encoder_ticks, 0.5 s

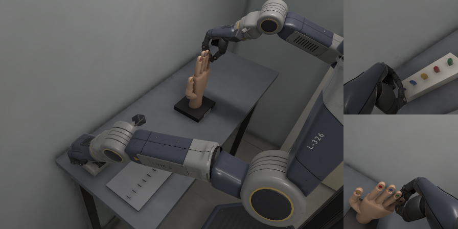R joints -4 -3 -16 109 -22 -64 28, 459 -121 206, 17 -2 -98, 98 -10 17, 3, tips 14 37 123, 24 58 126, 5 53 122, -9 40 59, -20 38 54. L joints 52 19 -47 59 25 -32 -15, 543 334 35, 9 0 -100, -99 -7 -9, 0, tips 17 -38 107, 19 -52 109, 6 -43 74, -10 -40 66, -22 -39 59. Torso joints 745. Base. Camera 153 576 650, 38 -61 -69, -80 -59 9
1998,2014,1865,3291,1798,1319,2364,3,14,37,123,24,58,126,5,53,122,-9,40,59,-20,38,54,2642,2269,1518,2723,2334,1685,1883,0,17,-38,107,19,-52,109,6,-43,74,-10,-40,66,-22,-39,59,745,0,0,2048

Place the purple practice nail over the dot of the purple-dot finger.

1997,2022,1864,3291,1804,1301,2360,0,17,53,118,21,42,120,6,51,122,-10,40,59,-20,38,55,2653,2261,1523,2768,2318,1646,1890,0,18,-42,104,20,-46,105,6,-43,71,-10,-40,63,-20,-39,56,744,0,0,2048
